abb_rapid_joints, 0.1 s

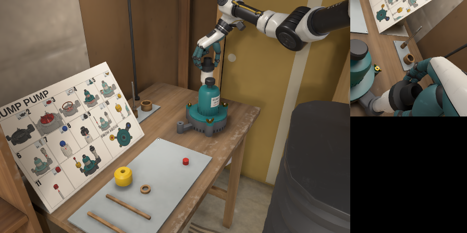R joints 40 50 50 71 -84 -66, 476 -581 1003, 0 0 -100, 80 60 0, 51, tips 15 11 124, 24 77 125, 7 77 126, -10 42 56, -22 41 51. Torso joints 462. Base. Camera 175 445 1410, 34 -78 -52, -92 -40 0
MoveAbsJ [39.6,50.0,49.5,70.6,-84.0,-66.3], vmax, fine, tool0;
g_MoveTo 50.9;
Set_thumb [15.2,11.1,124.5];
Set_index [24.1,76.6,125.4];
Set_middle [6.8,77.4,125.9];
Set_ring [-10.1,42.5,56.1];
Set_little [-21.8,41.5,51.4];
Set_torso [462.4];
Set_base [0.0,0.0,0.0];

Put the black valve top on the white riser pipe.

MoveAbsJ [39.0,50.3,50.3,71.0,-83.9,-65.9], vmax, fine, tool0;
g_MoveTo 36.0;
Set_thumb [15.3,28.0,122.5];
Set_index [23.2,69.2,124.5];
Set_middle [6.6,66.8,123.2];
Set_ring [-10.6,42.0,56.5];
Set_little [-21.2,40.7,51.8];
Set_base [0.0,-0.1,0.0];
